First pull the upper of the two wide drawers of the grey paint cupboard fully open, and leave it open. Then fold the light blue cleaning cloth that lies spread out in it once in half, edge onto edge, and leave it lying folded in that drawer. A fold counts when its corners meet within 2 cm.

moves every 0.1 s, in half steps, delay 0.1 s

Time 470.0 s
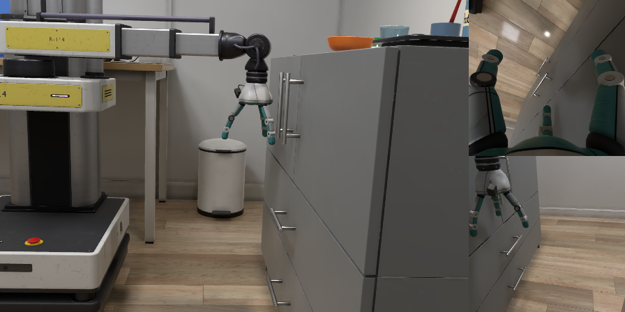C510 R515547586500600500600500506142t500418647i571541647m429541647e491485590

hold
R488500492504498496500t500504500i497498500m503498500
R470498479508498490500t500507500i494497500m506497500
R449496459514496484500t500510500i492495500m508495500
R439492443518494476500t500510500i491495500m509495500
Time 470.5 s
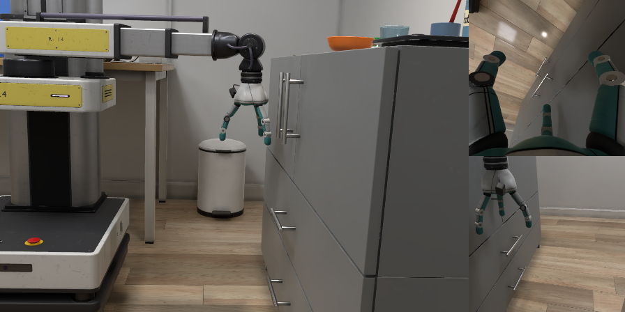C510 R510547582506600506600493507134t500425647i565537647m435537647e482485584

R437486423519492464500t500509500i491495500m509495500
R444474407519494454500t500507500i491495500m509495500
R464464393517496446500t500505500i491495500m509495500
R492452386511500444500t500505500i491495500m509495500
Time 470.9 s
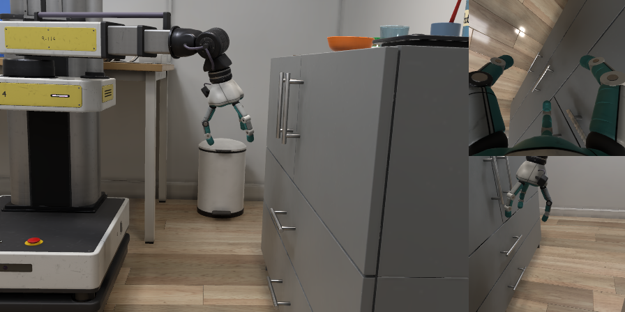C510 R500542564536591520592462508110t500436647i554531647m446531647e456485563

R514448392505504448500t500506500i491495500m509495500
R530450405501508454500t500507500i491494500m509494500
R535458423497508464500t500508500i490494500m510494500
R531468441496508474500t500508500i490494500m510494500
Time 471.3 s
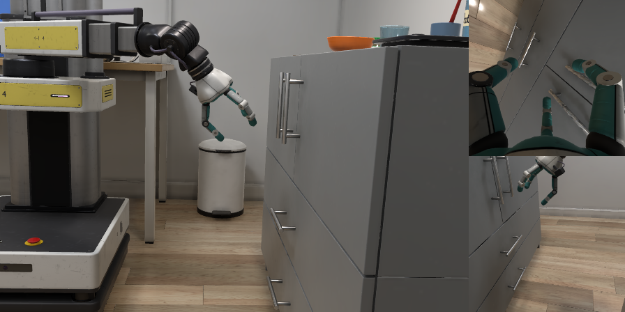C510 R505531544564574519575434504088t500444647i543525647m457525647e446486546

R521478466496506484500t500508500i490494500m510494500
R510488486t500508500i491495500m509495500
Rt500508500i495497500m505497500
Rt500509500i497498500m503498500
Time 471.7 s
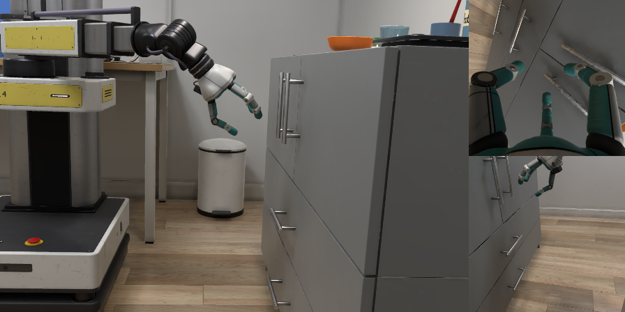C510 R508528539569570516571429504066t500454647i533519647m467519647e446485544

Rt500510500
Rt500504499i494497498m506497498
Ri499500500m501500500
R500502500t500503500
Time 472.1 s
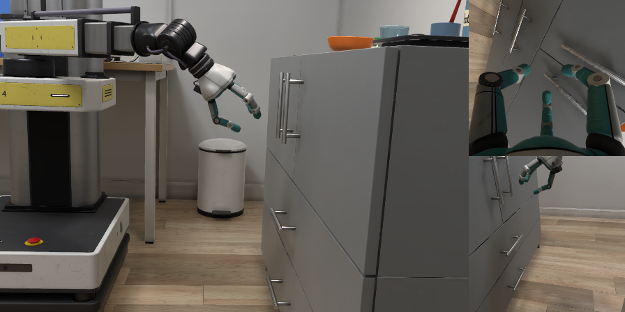C510 R508528539569570516571429504055t500461646i529517646m471517646e445485544

R500510500t500503500e500512500
R500522500e500522498
R500532500e498534498
R500540500e500538500
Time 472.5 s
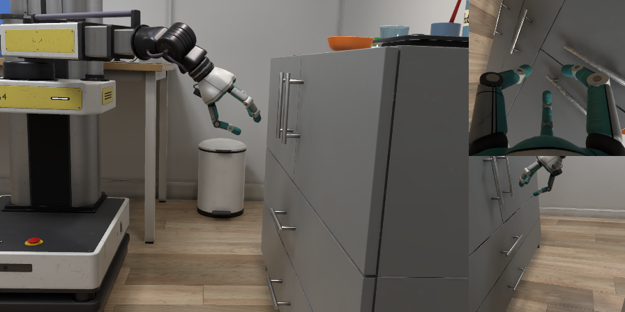C510 R508532539569570516571429504056t500464646i531518647m469518647e445489544

R500550500e502544500
R500558500e504548500
R500558500e504546500
R500556500e502546500
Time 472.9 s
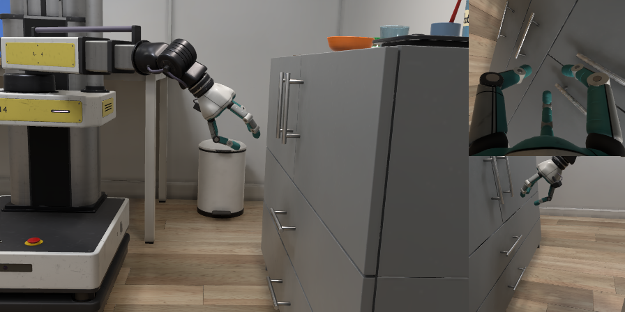C510 R508543539568571516572430504056t500464646i531518647m469518647e446499544

R500552500e500546500
R500550500e500546500
R500554498e500546500
R498554498e500546500
